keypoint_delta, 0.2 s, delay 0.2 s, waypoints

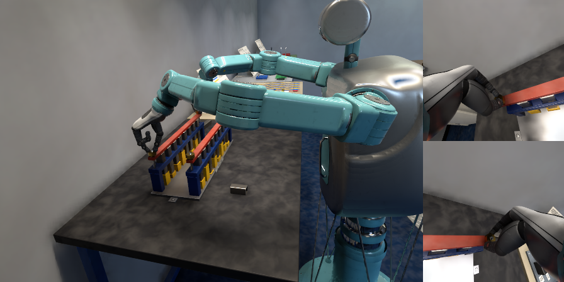R -92 347 1175, 0 100 0, -58 0 82, 9, tips 13 29 124, 15 62 125, 6 45 63. L -222 339 770, -2 100 1, 100 2 7, 3, tips 16 -31 122, 16 -55 124, 7 -44 63. Base. Camera 502, -3 39 92, 100 8 0

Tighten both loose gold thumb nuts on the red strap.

R498501500495501508506501492t507531487i505470486m500500500 L498502500495500499504500500t502476491i505525487m500500500 B500500500
